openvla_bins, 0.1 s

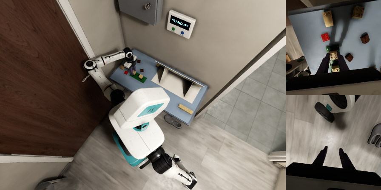R 295 678 1539, 2 40 92, 43 -83 35, 50. L -87 -215 1413, 12 45 88, 54 -78 32, 31. Base. Camera 2128, -2 -40 -92

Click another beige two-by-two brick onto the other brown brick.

128 128 128 128 128 128 100 128 129 128 128 128 128 0 128 128 128
